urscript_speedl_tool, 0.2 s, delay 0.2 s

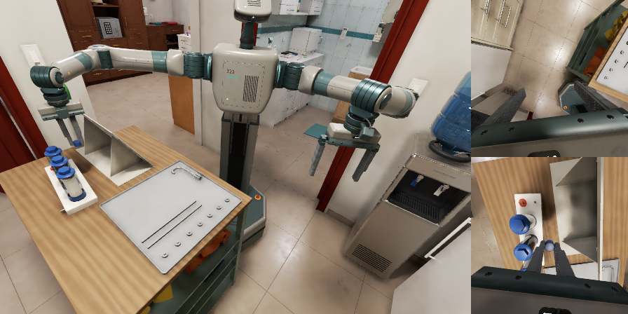R -618 525 750, 1 100 0, 81 -1 58, 24. L 350 429 520, 0 100 0, -99 0 11, 128. Base. Camera 727, 5 60 80, 100 -8 0

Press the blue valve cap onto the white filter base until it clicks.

speedl(in_tool([0.181, -0.113, 0.071, 0.00, 0.00, 0.00]), a=5) # right
rq_move(227) # right
speedl(in_tool([0.000, 0.000, 0.000, 0.00, 0.00, 0.00]), a=5) # left
rq_move(0) # left
set_base([0.000, 0.000, 0.00])
